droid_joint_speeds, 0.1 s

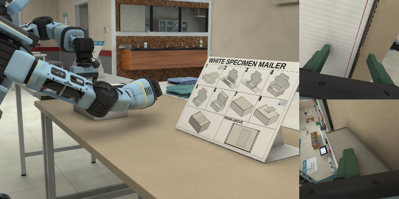R joints 92 13 -50 50 117 -81 6, 610 -5 53, -23 91 -34, 9 -33 -94, 0. L joints 142 17 -109 104 -73 73 -10, 459 32 95, 0 0 -100, -100 2 0, 76. Torso joints 343. Base. Camera -129 -1355 331, 55 82 -17, 83 -55 0

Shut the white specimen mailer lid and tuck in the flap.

[0.00, 0.00, 0.00, 0.01, 0.00, 0.00, 0.00, 1.00, -0.01, 0.00, -0.01, 0.01, -0.02, -0.01, 0.01, 0.31, 0.000, 0.000, 0.000, 0.00]
